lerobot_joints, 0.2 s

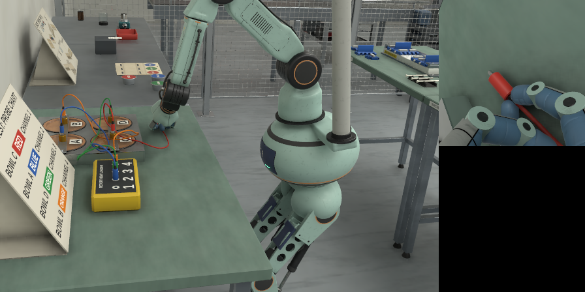R joints -1 33 124 -84 45 -19, 404 -169 14, 12 -70 -70, -10 69 -71, 15, tips 0 29 103, 9 3 144, -8 2 144. Torso joints 265. Base. Camera 641 1574 689, -24 -89 -39, -97 24 5
{"j1.pos": -1.1, "j2.pos": 33.3, "j3.pos": 123.7, "j4.pos": -84.5, "j5.pos": 45.4, "j6.pos": -19.3, "grip.pos": 10, "thumb_x.pos": 0.0, "thumb_y.pos": 28.6, "thumb_z.pos": 102.8, "index_x.pos": 8.8, "index_y.pos": 2.9, "index_z.pos": 143.5, "middle_x.pos": -8.0, "middle_y.pos": 2.3, "middle_z.pos": 143.9, "t1.pos": 265.5, "forward.pos": 0.0, "left.pos": 0.0, "turn_left.pos": 0.0}

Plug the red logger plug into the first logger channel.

{"j1.pos": -1.1, "j2.pos": 33.2, "j3.pos": 123.8, "j4.pos": -84.4, "j5.pos": 45.4, "j6.pos": -19.3, "grip.pos": 0, "thumb_x.pos": 0.0, "thumb_y.pos": 28.5, "thumb_z.pos": 100.8, "index_x.pos": -2.6, "index_y.pos": 3.7, "index_z.pos": 138.0, "middle_x.pos": 4.8, "middle_y.pos": 2.2, "middle_z.pos": 137.5, "t1.pos": 265.4, "forward.pos": -0.1, "left.pos": 0.2, "turn_left.pos": 0.0}
